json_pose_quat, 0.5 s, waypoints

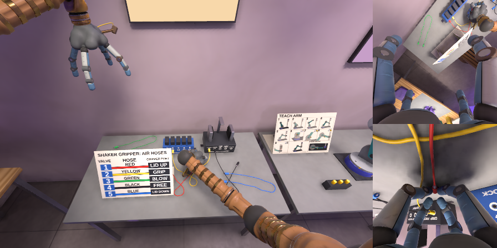R 716 -116 27, 44 -37 -82, 90 16 41, 22, tips 0 -21 179, 21 0 179, 0 21 179, -21 0 179. L 765 336 658, 0 0 -100, 0 -100 0, 195, tips 0 110 179, 110 0 179, 0 -110 179, -110 0 179. Base. Camera 120 -1 964, 72 -3 -70, -4 -100 0
{"right": {"position": [0.716, -0.116, 0.027], "rotation": [0.300, 0.647, 0.701, 0.014], "gripper": 0.022, "thumb": [0.000, -0.021, 0.179], "index": [0.021, 0.000, 0.179], "middle": [0.000, 0.021, 0.179], "ring": [-0.021, 0.000, 0.179]}, "left": {"position": [0.765, 0.336, 0.658], "rotation": [0.000, 1.000, 0.000, -0.001], "gripper": 0.195, "thumb": [0.000, 0.110, 0.179], "index": [0.110, 0.000, 0.179], "middle": [0.000, -0.110, 0.179], "ring": [-0.110, 0.000, 0.179]}, "base": [0.000, 0.000, 0.000]}

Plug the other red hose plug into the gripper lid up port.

{"right": {"position": [0.716, -0.117, 0.019], "gripper": 0.023, "ring": [-0.021, 0.000, 0.178]}, "left": {"position": [0.764, 0.336, 0.657]}}
